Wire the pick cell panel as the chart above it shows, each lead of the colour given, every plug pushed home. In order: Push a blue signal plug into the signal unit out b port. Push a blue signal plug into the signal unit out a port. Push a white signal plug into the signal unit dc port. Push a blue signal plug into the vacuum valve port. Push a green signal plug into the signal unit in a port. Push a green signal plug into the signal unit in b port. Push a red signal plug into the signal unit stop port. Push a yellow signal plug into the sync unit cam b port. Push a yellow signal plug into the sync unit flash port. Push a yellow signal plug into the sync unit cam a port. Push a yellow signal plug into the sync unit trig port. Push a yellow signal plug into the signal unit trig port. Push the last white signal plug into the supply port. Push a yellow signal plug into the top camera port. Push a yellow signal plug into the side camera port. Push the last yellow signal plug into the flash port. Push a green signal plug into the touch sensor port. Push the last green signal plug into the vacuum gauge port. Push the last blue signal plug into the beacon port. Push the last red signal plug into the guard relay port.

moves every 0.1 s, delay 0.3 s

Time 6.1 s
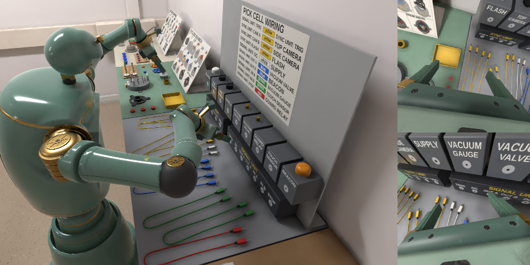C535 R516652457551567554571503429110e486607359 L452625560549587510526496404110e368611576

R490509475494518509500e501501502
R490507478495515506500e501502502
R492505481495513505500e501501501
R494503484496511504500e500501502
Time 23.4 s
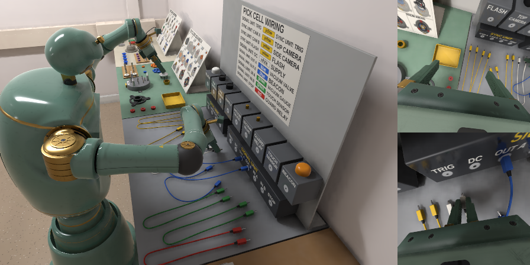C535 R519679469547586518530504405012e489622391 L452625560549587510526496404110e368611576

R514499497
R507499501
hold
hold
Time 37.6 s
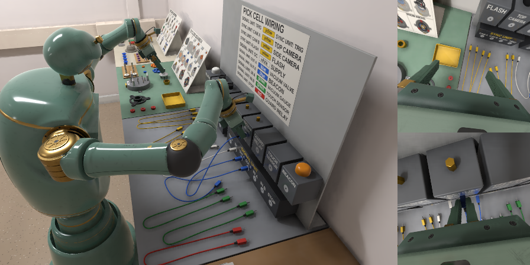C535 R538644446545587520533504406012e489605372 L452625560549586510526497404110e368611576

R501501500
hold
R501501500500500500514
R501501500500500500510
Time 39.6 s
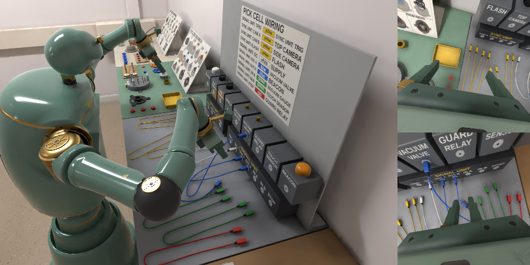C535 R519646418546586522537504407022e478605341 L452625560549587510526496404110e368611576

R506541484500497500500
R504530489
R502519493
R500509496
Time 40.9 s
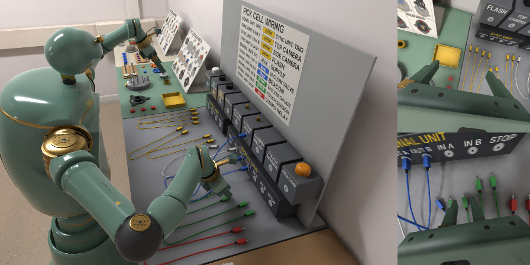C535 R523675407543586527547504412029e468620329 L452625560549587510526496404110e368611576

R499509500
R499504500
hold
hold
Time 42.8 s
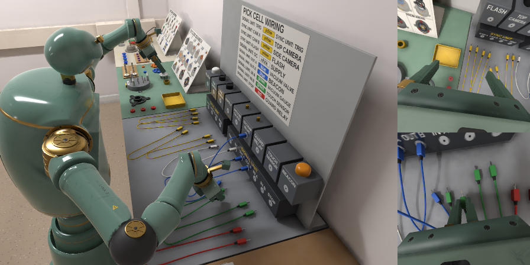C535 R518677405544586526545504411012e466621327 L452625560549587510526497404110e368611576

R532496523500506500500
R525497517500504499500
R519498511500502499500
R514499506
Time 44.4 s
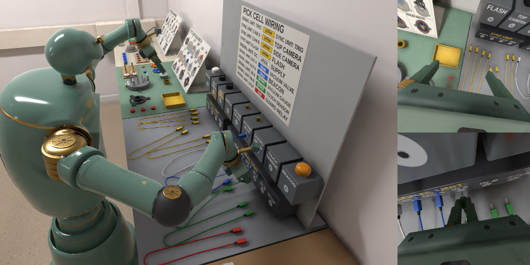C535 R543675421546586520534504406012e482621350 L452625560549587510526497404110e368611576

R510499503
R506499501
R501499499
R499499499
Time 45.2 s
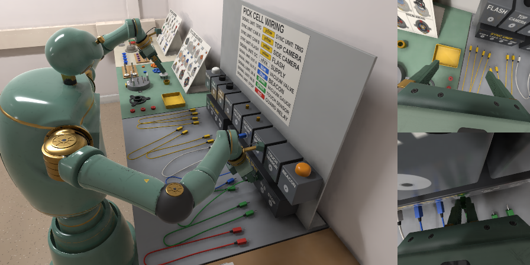C535 R546675422546586520533504406012e483621352 L453625560549587510526497404110e368611576

hold
hold
hold
hold
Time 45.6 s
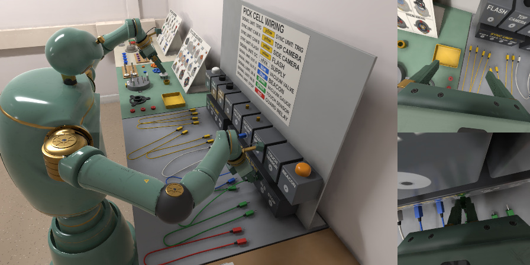C535 R546675422546586520534504406012e483621352 L452625560549587510526496404110e368611576

hold
hold
R499499499500500501514
R499499499500500501510
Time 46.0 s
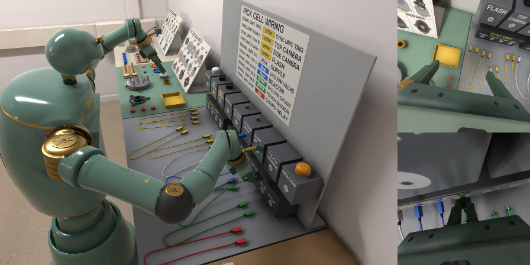C535 R546675422546586520534504406012e483621352 L452625560549587510526496404110e368611576

hold
R499500500
hold
R497495499
R493488497
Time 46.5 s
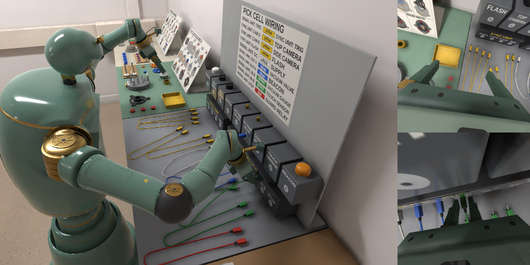C535 R546674422546587520534504406022e483621352 L452625560549587510526496404110e368611576

R490483487500499499500
R488481474500497499500
R490487459500494500500
R493495450500493500500
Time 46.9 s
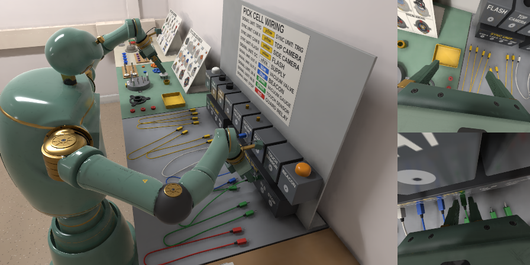C535 R544671421546587520534504406022e483620351 L452625560549587510526496404110e368611576

R496504449500493500500
R497509454500494500500
R500512468500496500500
R501513483e492500492
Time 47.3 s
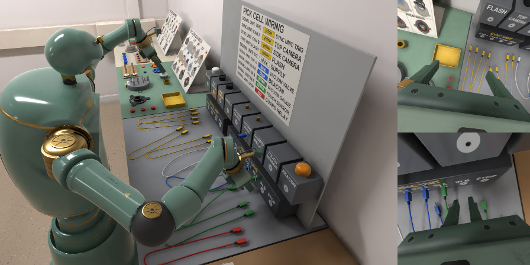C535 R541667403545586524541504409022e474618336 L452625560549587510526496404110e368611576

R501509493
hold
hold
hold
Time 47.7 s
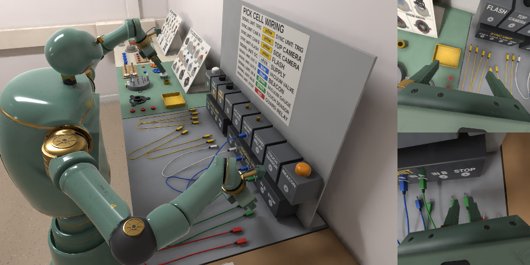C535 R541673392544586526546504411022e467619327 L452625560549587510526496404110e368611576

R500504501500501500507
R500509501
R500515500
R501518500500501500500
R501518500
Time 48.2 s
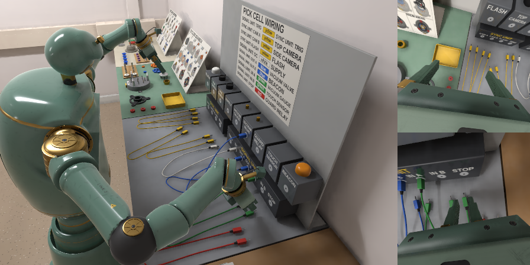C535 R541673391544586526545504411027e466619327 L452625560549587510526497404110e368611576

R500515500
R499509500
R499504500
hold
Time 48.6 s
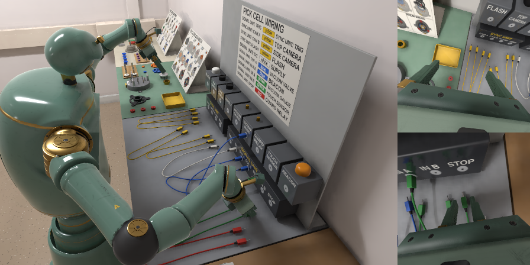C535 R541682391544586525544504410029e467622328 L452625560549587510526496404110e368611576

hold
R500500500500500500471
hold
hold
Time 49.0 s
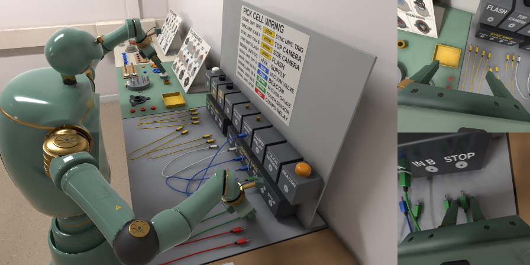C535 R541683392544586525544504410029e467623328 L452625560549587510526496404110e368611576

hold
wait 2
R494497497
R488494495
R484485495
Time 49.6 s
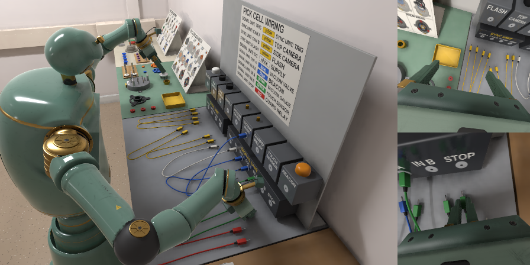C535 R541684392544586525544504410012e467623328 L452625560549587510526497404110e368611576

R486479500
R498481517500504500500
R511488534500508501500
R517494538500508501500
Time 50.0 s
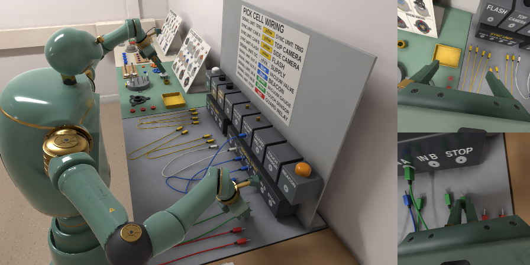C535 R536679390544586525544504410012e464622325 L452625560549587510526496404110e368611576

R516497531500506500500
R514497518500504499500
R512498509
R507499504
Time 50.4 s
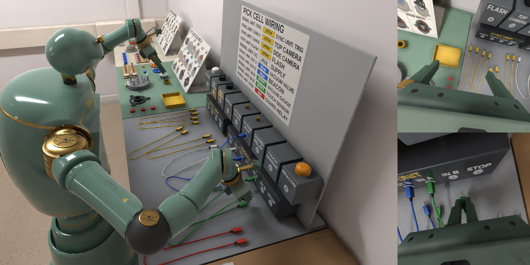C535 R541675404545587521535504406012e474621336 L453626560549587510526497404110e368611576

Re501496501
hold
hold
hold
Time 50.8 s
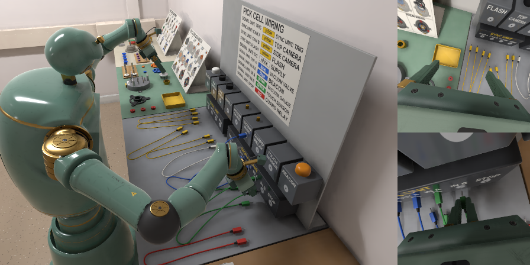C535 R545675406546586520533504406012e477622340 L452625560549587510526497404110e368611576

R504500501
R507500502
R508500502
R509499502
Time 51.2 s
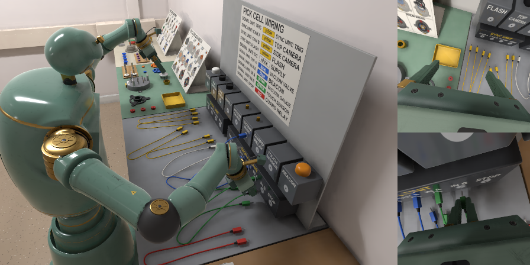C535 R545675406546586520533504406012e477621340 L452625560549587510526496404110e368611576

R510499503
R513500504
R511500503
R509500502
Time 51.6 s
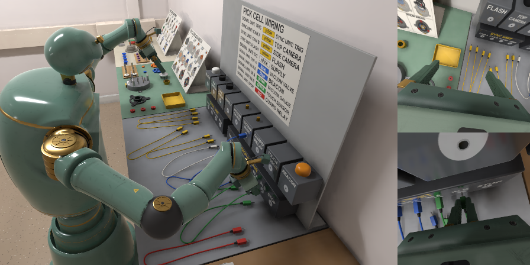C535 R548675407546587520533504406012e478621342 L452625560549587510526497404110e368611576

R503500500
R499500499
R498500499
hold
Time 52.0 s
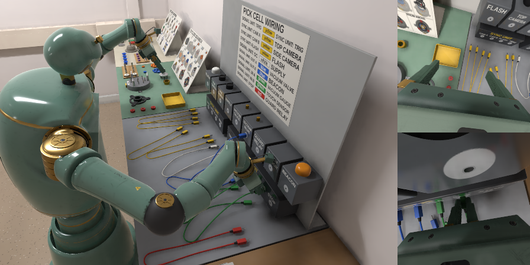C535 R550675408546587520533504406012e479621344 L452625560549587510526496404110e368611576

hold
R499500500500500501514
R499500500500500501510
hold
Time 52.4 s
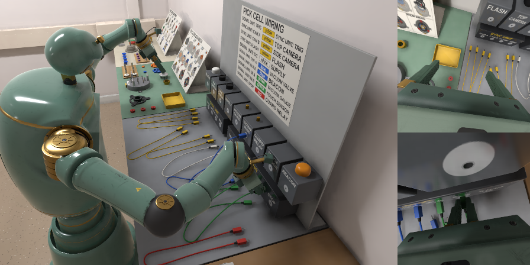C535 R550675408547586520533504406012e479621344 L452625560549587510526496404110e368611576

hold
R498496499
R495491498
R490485494
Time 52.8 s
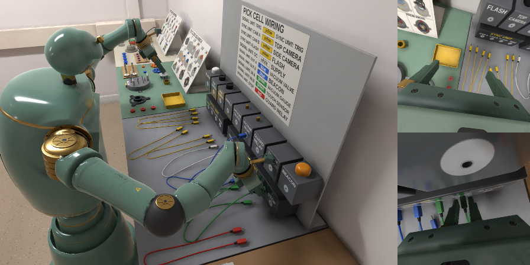C535 R550675408546587520533504406022e479621344 L452625560549587510526497404110e368611576

R484481486
R477483475500501500500
R473491463
R471498456500502500500
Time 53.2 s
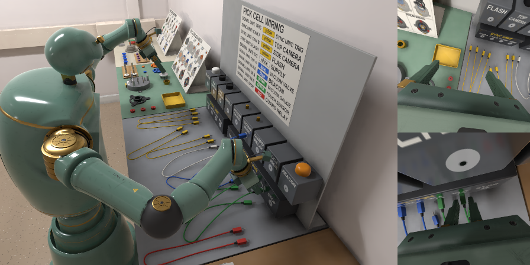C535 R547671406546586520533504406022e478620342 L452625560549587510526496404110e368611576

R471501454500502500500
R474503457500502500500
R479509462
R487513470
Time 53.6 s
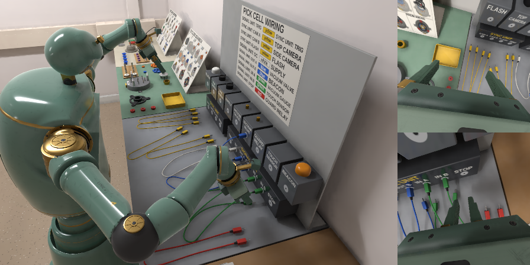C535 R536667390547586519531504405022e467618328 L452625560549587510526496404110e368611576

R495513482
R499510492
hold
hold
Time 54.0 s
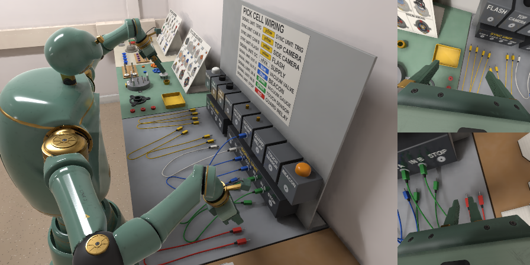C535 R529671376547586519530504405022e453617317 L452625560549587510526496404110e368611576

hold
R500504501500501500507
R501509501
R501514501500501500500
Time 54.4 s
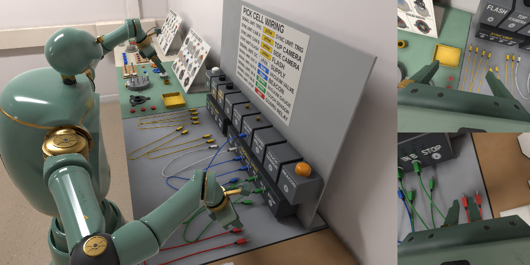C535 R529673375547586518530504405022e452617316 L452625560549587510526497404110e368611576

R500518500500502500500
R499518500
R499515500
R499509500
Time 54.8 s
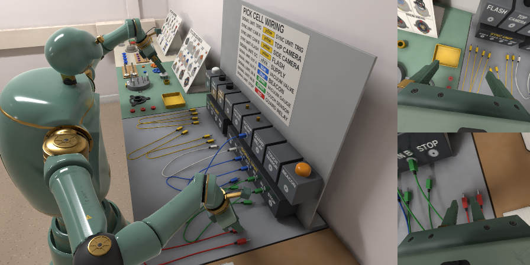C535 R529678375547586518529504404029e453618317 L452625560549587510526497404110e368611576

R500504500
hold
hold
R499500500500500500471
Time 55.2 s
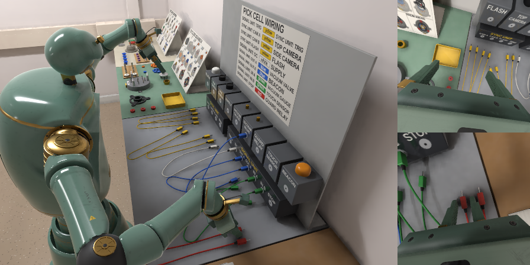C535 R529683375548586517528504404029e454620317 L452625560549587510526497404110e368611576

hold
hold
hold
hold
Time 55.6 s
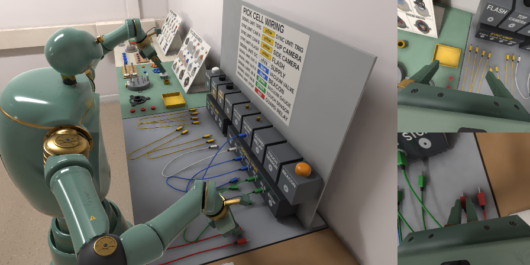C535 R529684375548586517528504404012e454620317 L452625560549587510526496404110e368611576

hold
R494497498
R488494497
R485486498
R488480501
R509482513500498500500
R531489525500497500500e532501521
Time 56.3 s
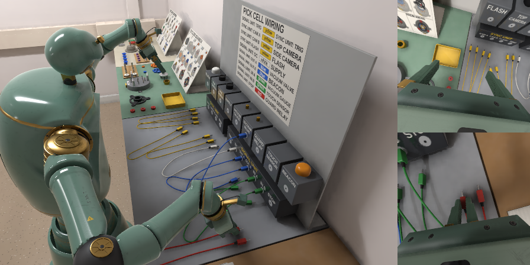C535 R526682375548586517528504404012e451619315 L452625560549587510526497404110e368611576

R542494531499497501500
R541495529499497500500
R534496525
R528497519501498499500
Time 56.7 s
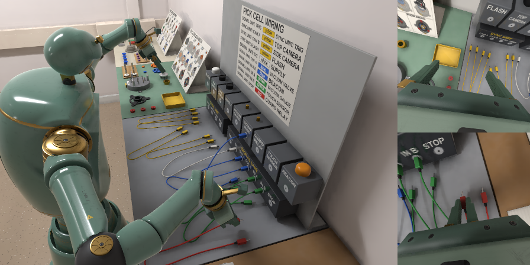C535 R530676380547586519530504405012e456618319 L452625560549587510526497404110e368611576

R521498513
R515499507
hold
R502500500
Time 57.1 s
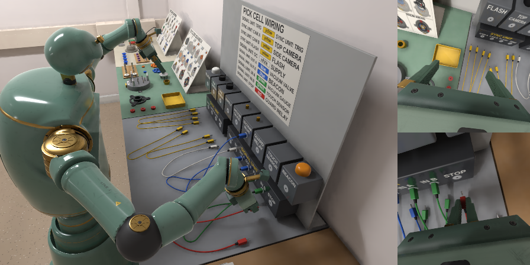C535 R545675391546587520533504406012e469620330 L452625560549587510526497404110e368611576

hold
hold
R503499501
R507499501
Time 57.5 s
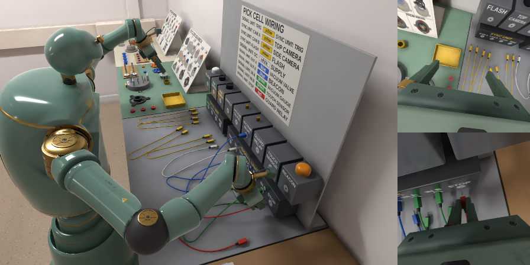C535 R549675392546586520534504406012e472620333 L452625560549587510526497404110e368611576

R508500502
R509500502
R510499503
R513499503
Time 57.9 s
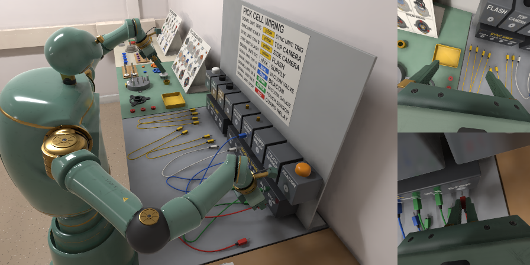C535 R551675393546586520534504406012e473621334 L452625560549587510526496404110e368611576

R511499503
R509499502
R503499500
R499499499
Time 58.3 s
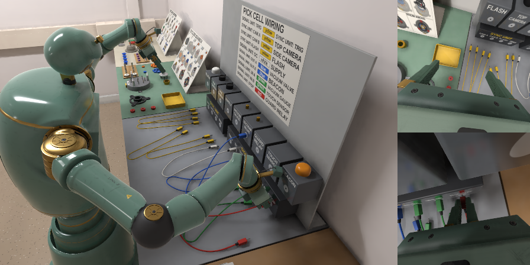C535 R554675394545587520534504406012e475621338 L452625560549587510526496404110e368611576

R498499499
hold
hold
hold
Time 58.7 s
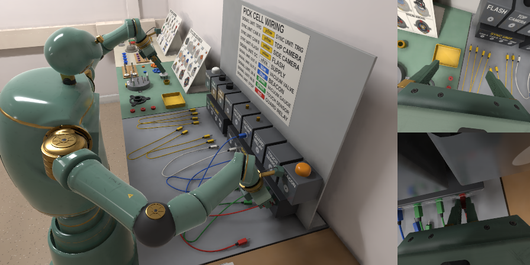C535 R555675394546587520534504406012e475621337 L452625560549587510526496404110e367611576

R498499500499500500514
R498499500499500500510
R499499500500500500500
hold
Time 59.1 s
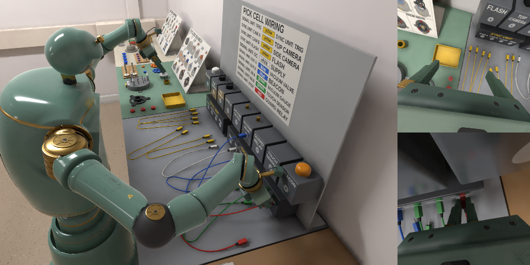C535 R554675394546586520533504406025e475621337 L452625560549587510526497404110e368611576

R500499499 L500501499500499500460
R498493499 L502505494500498500460
R495486498 L505511488500497500460
R489477496 L510519480500494500460
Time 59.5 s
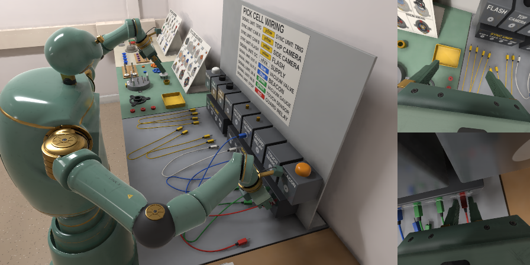C535 R554675394546586520533504406022e475621337 L452625560549587510526496404110e368611576

R482469493 L513525473500492500461
R474464489 L516530467500490500500
R468463487 L517533465500489500500
R464463485 L517534464500489499500
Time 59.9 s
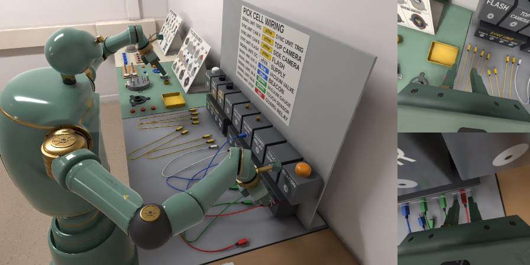C535 R550665392546586520533504406022e472618333 L456633552548587514535497406022e375613577

R463463484 L517534464500489499500
R463463484 L517534464500490500500
R463464485 L518533464500489500500
R463465485 L517532466500488500500
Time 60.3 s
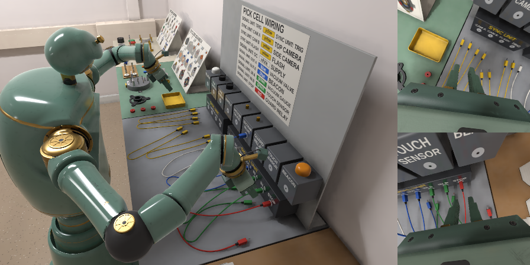C535 R536650386547586520533504406022e463612324 L464648537545587522549497413022e395617574

R463464485 L515532468500489500500
R464466487 L512533473500493499500
R467469488 L508533479e519524484
R475476491 L504526487
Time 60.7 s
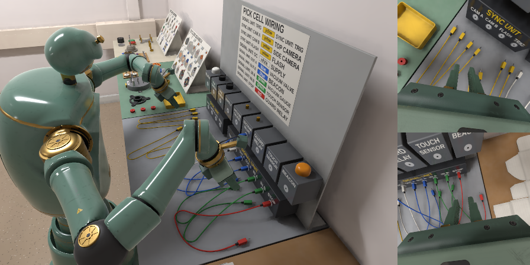C535 R522637381547586520533504406022e455610318 L470661524541587529562497421022e411620568

R484484493 L502517493499500500500
R492492496 L501508497
hold
R499499500
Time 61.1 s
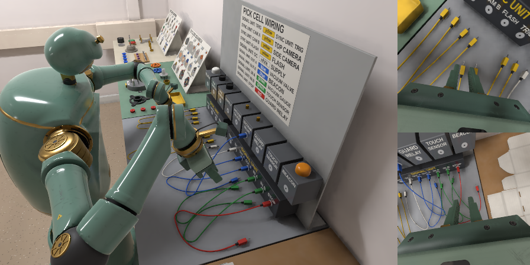C535 R510625376547586520534504406022e448608314 L473673517540586531565497424022e421628561

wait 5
L499499500
hold
hold
hold
L500504501500500500507
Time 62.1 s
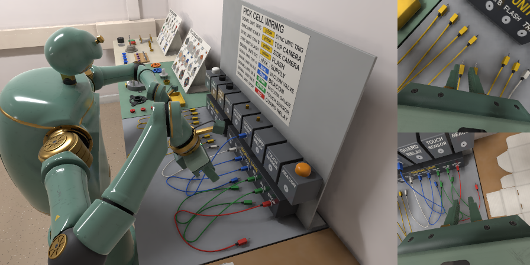C535 R509624375546586520533504406022e447608313 L473674516540586530565497424022e421629561

L500509501
L499515501500499500500
L499518500
L500517500
L500515499
